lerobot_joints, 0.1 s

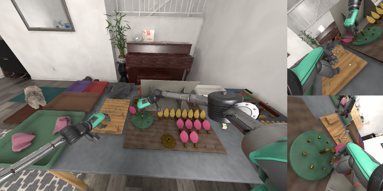R joints 75 38 -96 60 124 -39 -84, 609 -178 48, 28 -3 -96, 18 98 3, 1, tips 15 35 124, 16 58 126, 7 45 62, -11 43 56, -22 42 51. L joints 44 47 -67 98 30 -21 29, 545 75 80, 33 -25 -91, -72 55 -42, 15, tips 15 -31 125, 21 -62 126, 4 -62 126, -12 -62 122, -28 -65 109. Torso joints 320. Base. Camera 109 -26 591, 76 -25 -60, -30 -95 2
{"right_j1.pos": 75.0, "right_j2.pos": 37.5, "right_j3.pos": -96.1, "right_j4.pos": 60.1, "right_j5.pos": 123.6, "right_j6.pos": -39.1, "right_j7.pos": -84.4, "right_grip.pos": 1, "right_thumb_x.pos": 15.2, "right_thumb_y.pos": 34.9, "right_thumb_z.pos": 123.5, "right_index_x.pos": 15.8, "right_index_y.pos": 57.8, "right_index_z.pos": 125.7, "right_middle_x.pos": 6.6, "right_middle_y.pos": 44.9, "right_middle_z.pos": 62.2, "right_ring_x.pos": -10.6, "right_ring_y.pos": 42.8, "right_ring_z.pos": 55.8, "right_little_x.pos": -22.0, "right_little_y.pos": 42.1, "right_little_z.pos": 51.0, "left_j1.pos": 44.2, "left_j2.pos": 46.5, "left_j3.pos": -66.7, "left_j4.pos": 98.4, "left_j5.pos": 30.1, "left_j6.pos": -21.2, "left_j7.pos": 29.3, "left_grip.pos": 16, "left_thumb_x.pos": 15.2, "left_thumb_y.pos": -31.5, "left_thumb_z.pos": 124.6, "left_index_x.pos": 21.0, "left_index_y.pos": -62.0, "left_index_z.pos": 125.7, "left_middle_x.pos": 4.1, "left_middle_y.pos": -61.9, "left_middle_z.pos": 125.5, "left_ring_x.pos": -12.5, "left_ring_y.pos": -62.2, "left_ring_z.pos": 121.7, "left_little_x.pos": -27.6, "left_little_y.pos": -64.5, "left_little_z.pos": 109.1, "t1.pos": 320.1, "forward.pos": 0.0, "left.pos": 0.0, "turn_left.pos": 0.0}

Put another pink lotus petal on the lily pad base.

{"right_j1.pos": 74.6, "right_j2.pos": 37.1, "right_j3.pos": -95.3, "right_j4.pos": 58.8, "right_j5.pos": 124.1, "right_j6.pos": -40.6, "right_j7.pos": -86.5, "right_grip.pos": 0, "right_thumb_x.pos": 18.3, "right_thumb_y.pos": 66.8, "right_thumb_z.pos": 107.7, "right_index_x.pos": 23.8, "right_index_y.pos": 21.7, "right_index_z.pos": 104.6, "right_middle_x.pos": 6.6, "right_middle_y.pos": 44.9, "right_middle_z.pos": 62.2, "right_ring_x.pos": -10.8, "right_ring_y.pos": 43.0, "right_ring_z.pos": 55.4, "right_little_x.pos": -21.6, "right_little_y.pos": 42.1, "right_little_z.pos": 51.2, "left_j1.pos": 44.2, "left_j2.pos": 46.5, "left_j3.pos": -66.7, "left_j4.pos": 98.4, "left_j5.pos": 30.0, "left_j6.pos": -21.2, "left_j7.pos": 29.3, "left_grip.pos": 16, "left_thumb_x.pos": 15.2, "left_thumb_y.pos": -31.6, "left_thumb_z.pos": 124.6, "left_index_x.pos": 21.0, "left_index_y.pos": -61.6, "left_index_z.pos": 125.7, "left_middle_x.pos": 4.1, "left_middle_y.pos": -62.2, "left_middle_z.pos": 125.5, "left_ring_x.pos": -12.5, "left_ring_y.pos": -62.2, "left_ring_z.pos": 121.8, "left_little_x.pos": -27.6, "left_little_y.pos": -64.5, "left_little_z.pos": 109.1, "t1.pos": 320.1, "forward.pos": -0.1, "left.pos": 0.0, "turn_left.pos": 0.0}
